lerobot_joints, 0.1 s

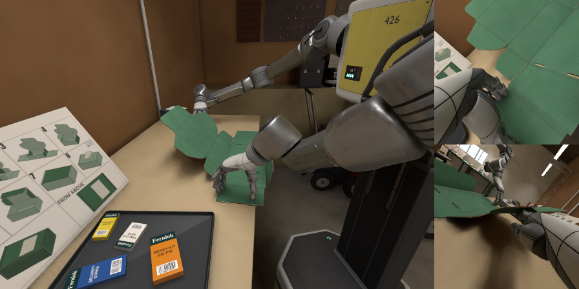R joints 22 59 -28 52 -48 83 71, 553 -456 887, 8 40 -91, 19 89 41, 37, tips 31 105 101, 29 155 104, 5 162 115, -19 156 105. L joints 74 45 -113 121 9 -47 93, 507 31 868, 1 -1 -100, -76 65 -1, 85, tips 10 0 134, 25 -101 136, 6 -100 135, -11 -101 132. Torso joints 786. Camera 636 527 1263, -14 -89 -43, -98 17 -4
{"right_j1.pos": 22.2, "right_j2.pos": 59.4, "right_j3.pos": -28.4, "right_j4.pos": 52.0, "right_j5.pos": -48.2, "right_j6.pos": 83.4, "right_j7.pos": 71.1, "right_grip.pos": 36, "right_thumb_x.pos": 30.6, "right_thumb_y.pos": 105.1, "right_thumb_z.pos": 100.6, "right_index_x.pos": 28.6, "right_index_y.pos": 155.0, "right_index_z.pos": 104.5, "right_middle_x.pos": 4.8, "right_middle_y.pos": 162.0, "right_middle_z.pos": 114.8, "right_ring_x.pos": -19.3, "right_ring_y.pos": 156.4, "right_ring_z.pos": 104.8, "left_j1.pos": 74.0, "left_j2.pos": 45.4, "left_j3.pos": -113.4, "left_j4.pos": 121.3, "left_j5.pos": 8.8, "left_j6.pos": -46.9, "left_j7.pos": 93.2, "left_grip.pos": 82, "left_thumb_x.pos": 10.2, "left_thumb_y.pos": 0.4, "left_thumb_z.pos": 134.1, "left_index_x.pos": 24.8, "left_index_y.pos": -101.4, "left_index_z.pos": 135.7, "left_middle_x.pos": 6.2, "left_middle_y.pos": -100.1, "left_middle_z.pos": 135.1, "left_ring_x.pos": -11.1, "left_ring_y.pos": -101.4, "left_ring_z.pos": 131.6, "t1.pos": 786.1}

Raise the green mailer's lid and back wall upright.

{"right_j1.pos": 21.7, "right_j2.pos": 59.9, "right_j3.pos": -28.2, "right_j4.pos": 54.2, "right_j5.pos": -48.3, "right_j6.pos": 82.9, "right_j7.pos": 72.1, "right_grip.pos": 36, "right_thumb_x.pos": 30.8, "right_thumb_y.pos": 105.0, "right_thumb_z.pos": 100.7, "right_index_x.pos": 29.4, "right_index_y.pos": 155.0, "right_index_z.pos": 104.1, "right_middle_x.pos": 4.8, "right_middle_y.pos": 165.5, "right_middle_z.pos": 110.3, "right_ring_x.pos": -19.3, "right_ring_y.pos": 156.4, "right_ring_z.pos": 104.8, "left_j1.pos": 72.4, "left_j2.pos": 45.3, "left_j3.pos": -113.3, "left_j4.pos": 120.1, "left_j5.pos": 7.3, "left_j6.pos": -46.0, "left_j7.pos": 93.4, "left_grip.pos": 79, "left_thumb_x.pos": 11.2, "left_thumb_y.pos": -3.9, "left_thumb_z.pos": 134.5, "left_index_x.pos": 24.7, "left_index_y.pos": -101.6, "left_index_z.pos": 135.7, "left_middle_x.pos": 7.1, "left_middle_y.pos": -102.5, "left_middle_z.pos": 136.5, "left_ring_x.pos": -11.1, "left_ring_y.pos": -101.6, "left_ring_z.pos": 131.6, "t1.pos": 785.2}
